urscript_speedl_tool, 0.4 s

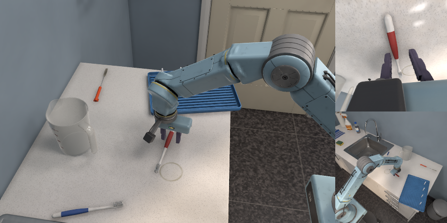R -2 766 667, -1 100 0, 96 1 -29, 36. Camera 1708, 1 70 71, 100 -1 0

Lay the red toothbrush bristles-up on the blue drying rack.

speedl(in_tool([0.000, 0.003, 0.025, 0.00, 0.00, 0.00]), a=5)
rq_move(128)
